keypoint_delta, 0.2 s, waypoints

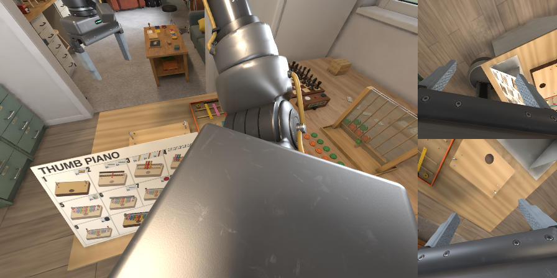R -277 228 450, 0 100 0, -39 0 -92, 110. L -568 225 59, 0 100 0, 41 0 91, 110. Head -66 52. Camera 1394, 0 79 62, 100 0 0

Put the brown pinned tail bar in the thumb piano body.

R513533510492500503507500498 L500500501 E501500
